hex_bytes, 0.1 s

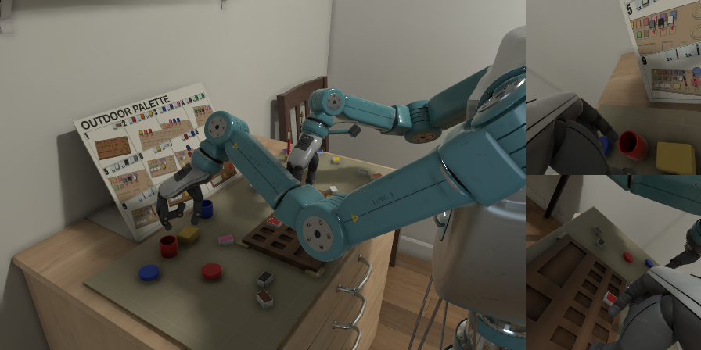R 93 472 842, -1 100 0, -67 -1 -74, 24, tips 15 20 124, 16 74 125, 7 44 73. L -171 469 704, 0 100 0, 94 0 35, 24, tips 15 -20 124, 15 -74 126, 6 -43 75. Base. Camera 554, 0 45 89, 100 0 0

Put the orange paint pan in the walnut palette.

8126EF7EC7FF8058A1BE18008008008008008007F37FF804800800800800800800BF7800800800800800800800800800800800800
